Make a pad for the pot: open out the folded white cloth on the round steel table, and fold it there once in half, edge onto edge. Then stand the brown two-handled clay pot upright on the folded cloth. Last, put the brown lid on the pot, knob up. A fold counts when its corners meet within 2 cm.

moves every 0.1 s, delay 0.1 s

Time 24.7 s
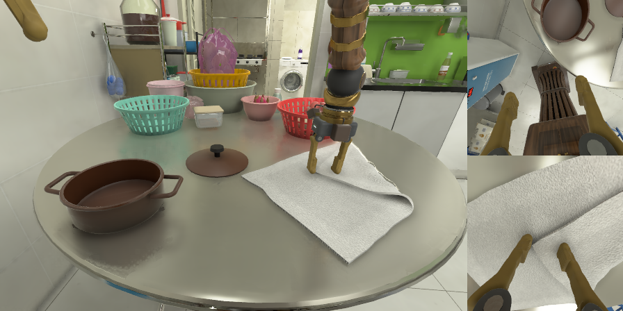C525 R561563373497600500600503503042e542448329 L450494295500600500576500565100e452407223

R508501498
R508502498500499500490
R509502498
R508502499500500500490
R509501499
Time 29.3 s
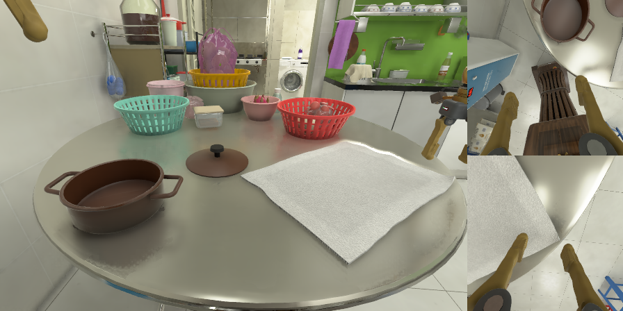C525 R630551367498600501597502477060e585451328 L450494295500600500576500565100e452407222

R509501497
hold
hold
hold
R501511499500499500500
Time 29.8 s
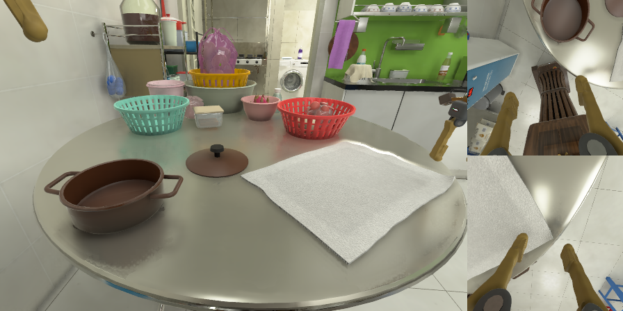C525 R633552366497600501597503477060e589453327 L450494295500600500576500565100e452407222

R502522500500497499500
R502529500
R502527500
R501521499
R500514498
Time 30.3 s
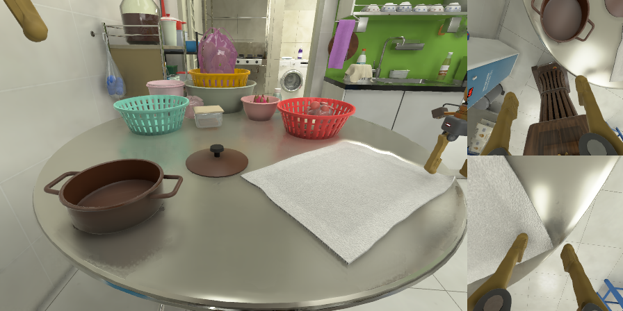C525 R634563367498600500598502479060e591461327 L450494295500600500576500565100e452407222

R501508498
hold
hold
hold
hold
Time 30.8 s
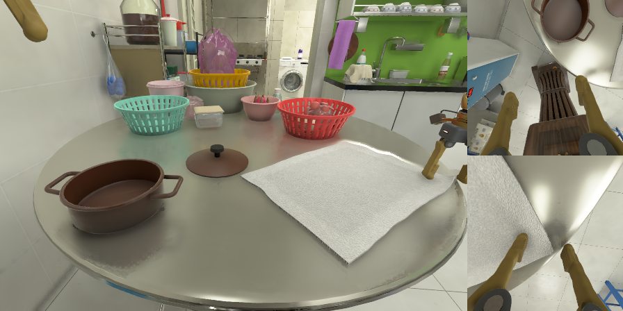C525 R634564367497600501598503479060e592462327 L450494295500600500576500565100e452407223

R498501499500500500491
R496501499500500499482
R494501500
R495501499500500499484
R495501499
R496501499500500499490
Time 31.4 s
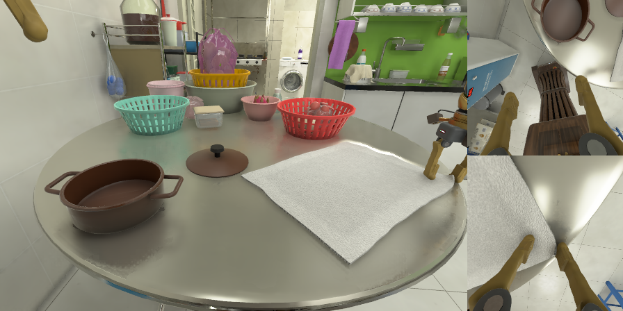C525 R632564367497600501598503479034e591461328 L450494295500600500576500565100e452407223

R495501500
R495501500499500499490
R494501500
R495501499500500500492
R494501499500500500493
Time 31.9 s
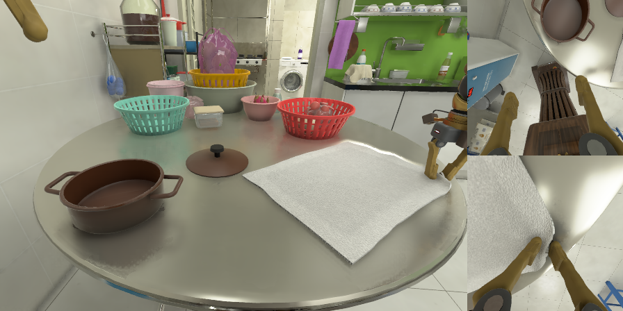C525 R630565368498600501598502479014e589461328 L450494295500600500576500565100e452407223

R495500499
R494500500500500500495e483507507
R494499500e483505506
R494492498
R494483497
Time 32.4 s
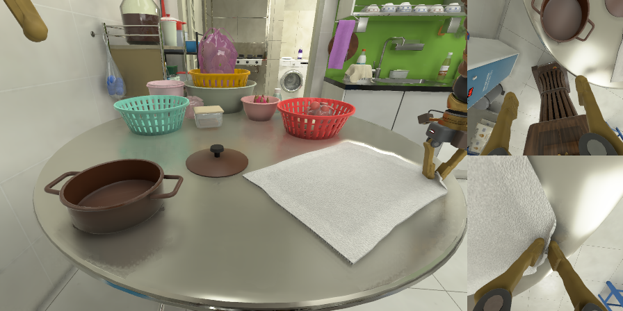C525 R627565368498600501598502479004e587460329 L450494295500600500576500565100e452407222

R495476496
R496475496
R498483497
R499491498
hold
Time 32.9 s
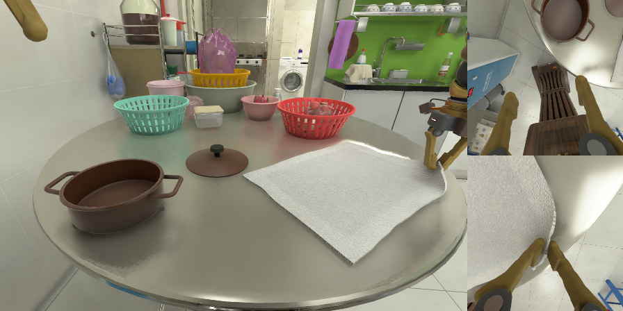C525 R625557367498600501598502480004e584453328 L450494295500600500576500565100e452407222

R501498498
hold
R500497497500499500500
R491486493500494500500
R482472488500487500500
R473459483500481499500
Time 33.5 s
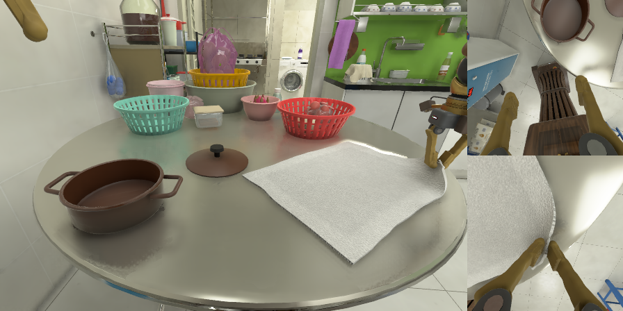C525 R624556366497600501598503481004e583451328 L450494295500600500576500565100e451407222

R469453479500478499500
R467453477500477499500
R467454476500477500500
R467455475499476500500e463460480
R466457474499476500500e462463478
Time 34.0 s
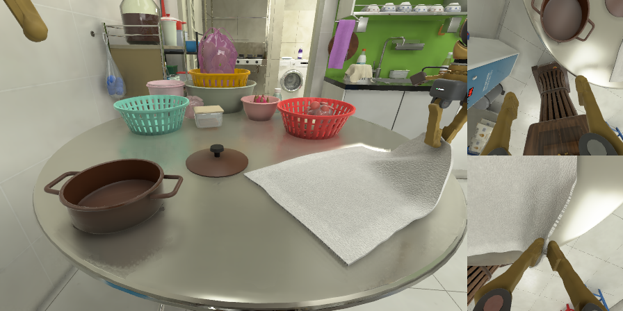C525 R611538359499600501599501511004e574429321 L450494295500600500576500565100e452407222

R466460474499476500500e462467477
R467464474499476500500e465470476
R467468475500476500500e467474475
R467472475500476500500e469477475
R466481475500476500500e472482478
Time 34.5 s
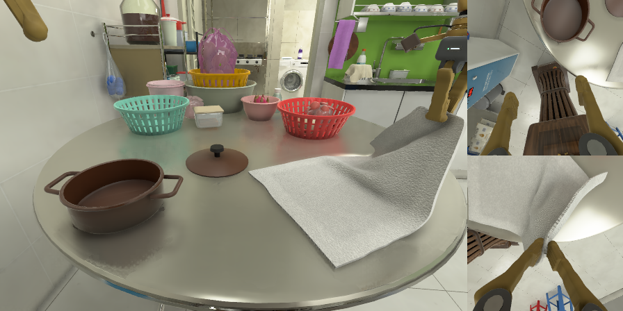C525 R595520347499600501588501548004e561409305 L450494295500600500576500565100e452407222

R466491474499476500500e476488483
R467505475499476500500e481494490
R467516475500476500500e486499497
R468524475500476500500
R468529475500476500500
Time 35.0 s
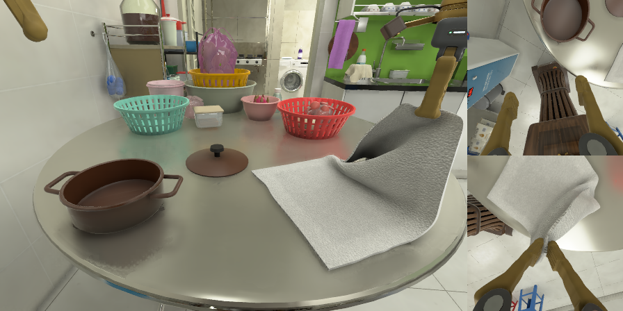C525 R579520337500600500566500575004e557404297 L450494295500600500576500565100e452407222

R467533475500477500500
R466537474500477500500
R466540474501477500500
R467542474501477501500
R468545475501482501500
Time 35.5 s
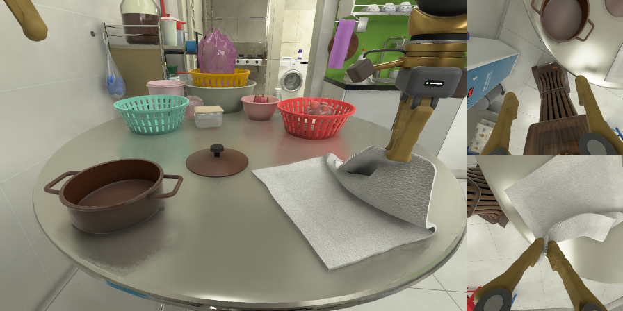C525 R566534327501600500539500592004e560407302 L450494295500600500576500565100e452407222

R469547476500488501500
R473544478
R478536482
R488523488
hold
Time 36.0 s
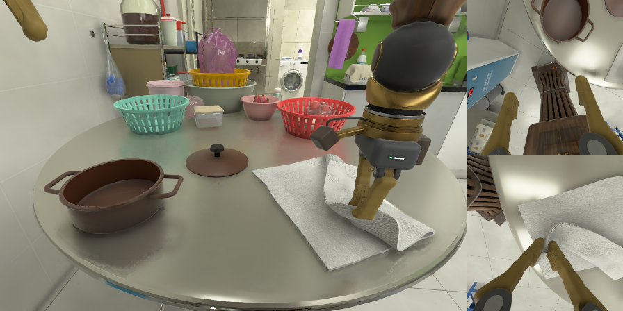C525 R552554317500600500523500597004e560424319 L450494295500600500576500565100e452407222

hold
hold
R502499499
hold
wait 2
R495498494499507499500
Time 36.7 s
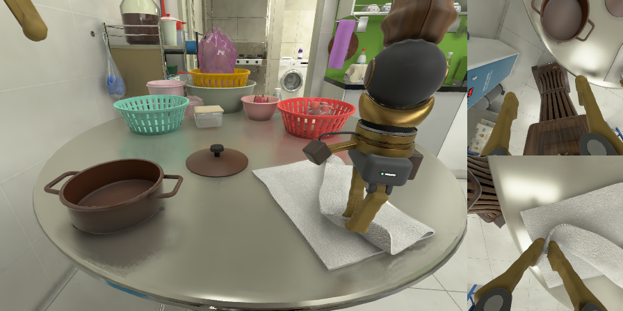C525 R551556316500600500523500597004e561426320 L450494295500600500576500565100e452407222

R488496489497514498500
R482497485495519497500
R481500484495519498500
R483508487496513499500
R486513490498507500500
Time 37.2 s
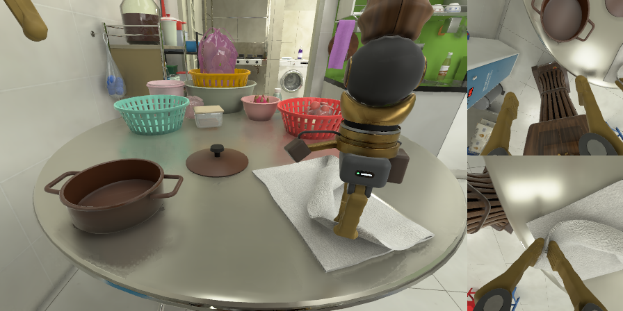C525 R544556312502600494544504590004e551425319 L450494295500600500576500565100e452407222

R492512494
hold
R500502499
hold
R502500499
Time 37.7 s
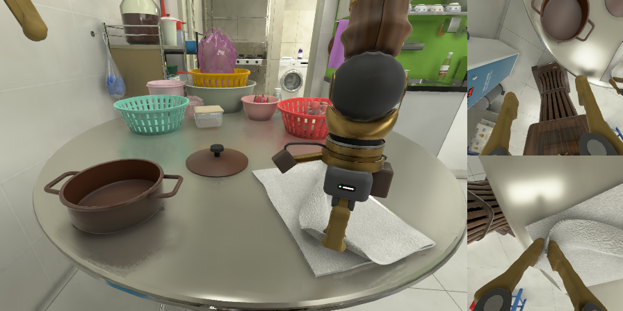C525 R541559311502600493546505589004e549429322 L450494295500600500576500565100e452407222

hold
hold
R503500499
R503500499
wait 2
R495501495500506499500
R488502493501510498500e470505497
R484506492501510498500
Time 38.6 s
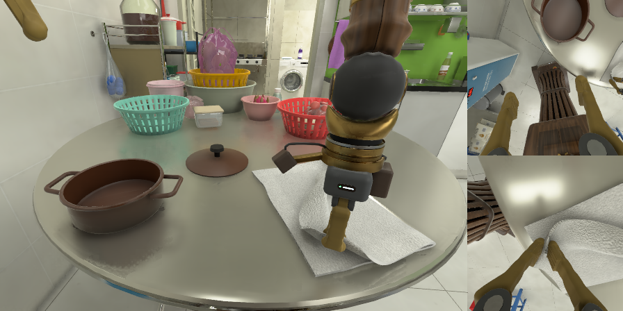C525 R540559310502600493548505587004e547430322 L450494295500600500576500565100e451407222

R486509494
R492509495
hold
hold
hold
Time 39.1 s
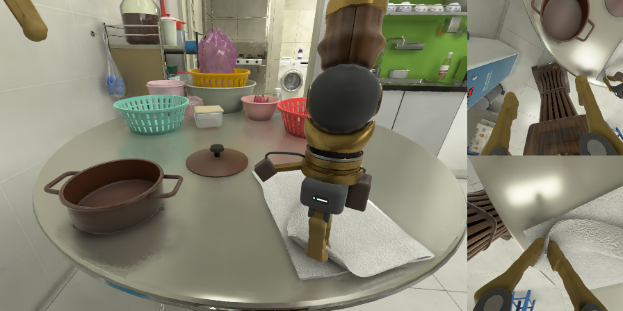C525 R535562308503600494554503584004e545433323 L450494295500600500576500565100e452407222

hold
hold
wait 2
R508488501498502500500
R512476504496503500500
R516466506494504499500
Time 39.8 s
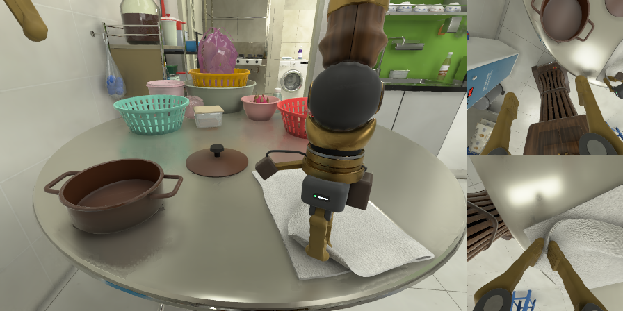C525 R536560309503600493555505583004e545432322 L450494295500600500576500565100e452407222

R517463507494504499500
R518463508
R518465509
R516472508501501499500
R510482507502501499500
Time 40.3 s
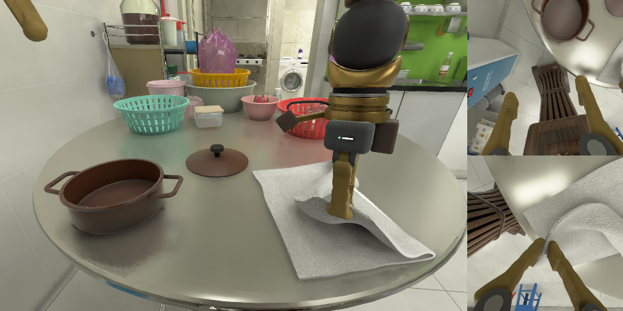C525 R543544313503599487558509581004e538414306 L450494295500600500576500565100e452407222

R500501503503501500500
R490519499504501500500
R485530496505500500500
R484533495505500500500
R486532494
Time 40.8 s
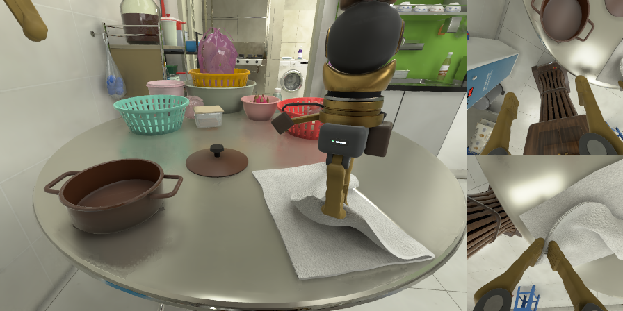C525 R540549313504600492558505581004e539416309 L450494295500600500576500565100e452407222

R489530494
R492529493
R493526494
R496518495
R499509496500500501520
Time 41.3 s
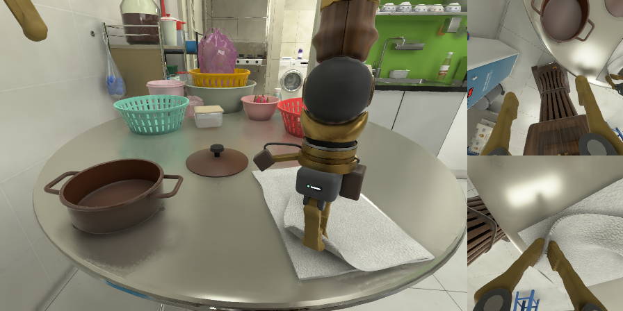C525 R534561312503600493558503581004e542430320 L450494295500600500576500565100e452407222

R502501498
R503495498500500500517
R503480500
R503466503501499500511
R507460515502494500500
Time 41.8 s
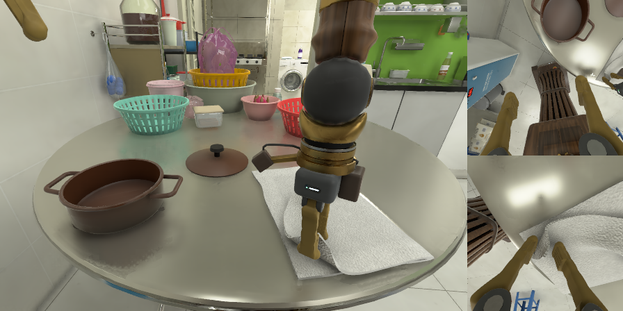C525 R534557312503600494558504581038e541426318 L450494295500600500576500565100e452407222

R513463529503488500512
R519471542504483500500e473483474
R522477550504480500511
R523483553505478500500
R524487554505478500500
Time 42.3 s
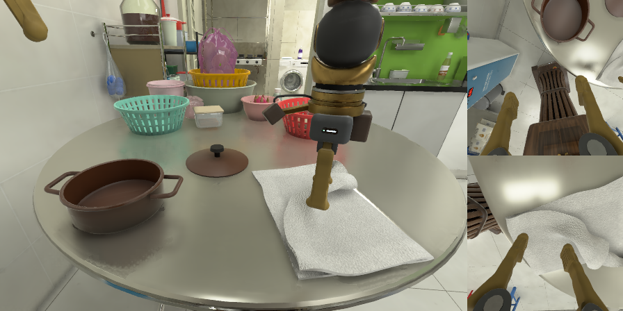C525 R540545327503600499540500592060e538416308 L450494295500600500576500565100e452407222

R524492554505478501500
R524496553505478501500
R523500553505478500500
R522503552505478500500
R520504548505480500500
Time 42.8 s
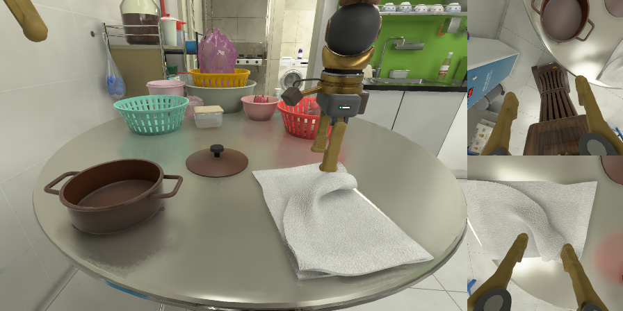C525 R549543350501600506508494600060e546418312 L450494295500600500576500565100e451407222

R517503540505484501500e507524520
R512502525504490500500e499519514
R507500511502495500500e492514509
hold
hold
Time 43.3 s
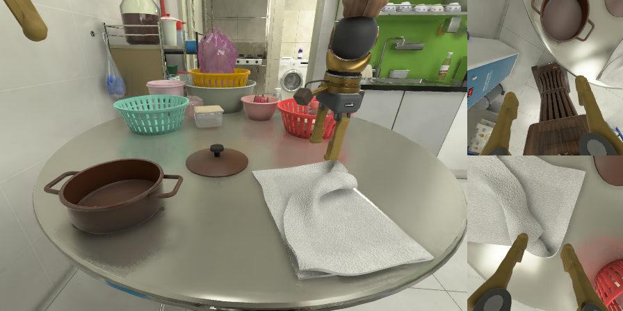C525 R554544363499599510489490599060e553423318 L450494295500600500576500565100e452407222

hold
R501499499
hold
R500498499
R500498499
R500498499
hold
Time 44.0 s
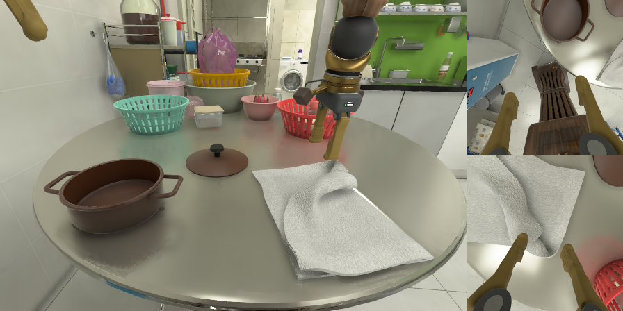C525 R554544363499599510489490599060e552423318 L450494295500600500576500565100e452407222

hold
hold
R502514496500495500503
R503528494500491500504
R504538493500491500500
R503535495501494500500
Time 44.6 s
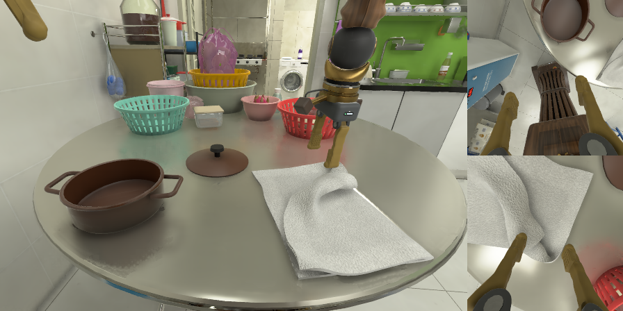C525 R554550362498599510483490598064e554425320 L450494295500600500576500565100e452407222

R502527497501497500500
R502519498
R502510499
hold
hold
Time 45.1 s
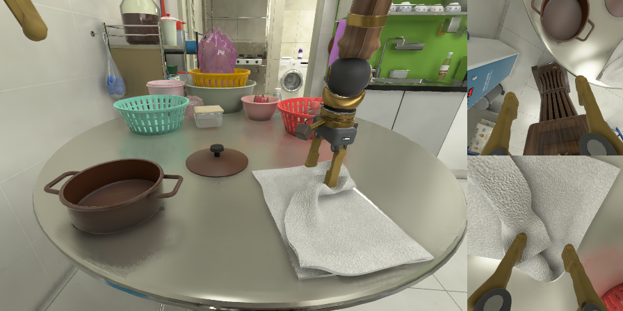C525 R554560362498599510479490597064e557434325 L450494295500600500576500565100e452407222

hold
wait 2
R502502498496500500496
R502504497493500499491
R502506496490500498500
R502505496489500497495
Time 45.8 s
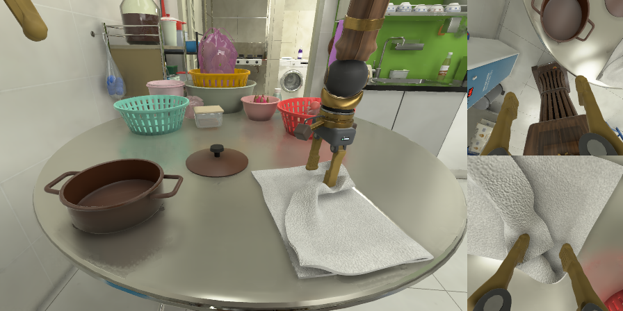C525 R554561361499600503479496598055e554436326 L450494295500600500576500565100e452407222

R502504495490500497500
R502503495492500498493
R503502494495500499500
R503501495498500500490
R503501494499500500500
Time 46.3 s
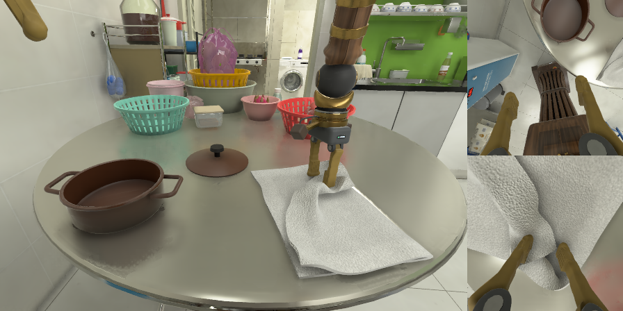C525 R554562359502600492479508597034e550439327 L450494295500600500576500565100e452407222

R503501494499500500494
R503501494
R503500494501500500492
R503500493504500501500
R503499494508500502493
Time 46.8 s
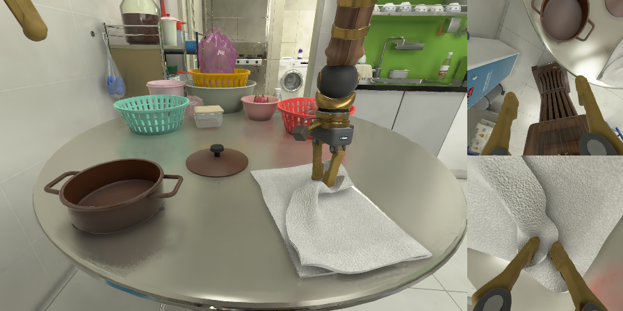C525 R555562357502600491479509597020e550439327 L450494295500600500576500565100e452407222

R503499494511500502500
R503498495513500503493
R503498494513500503493
R503497495512500503500
R503497495
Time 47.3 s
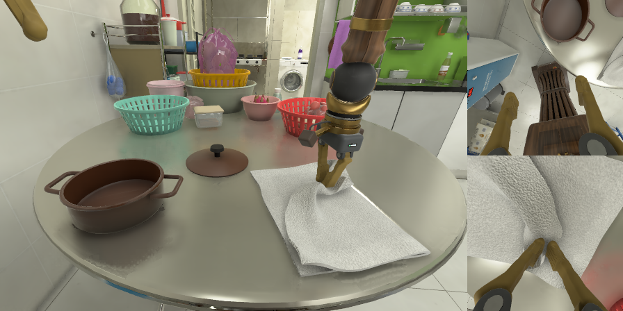C525 R555562355498600509479491597004e560434325 L450494295500600500576500565100e452407222

R502496495
R500491498
R497484501
R494479504
R494479504
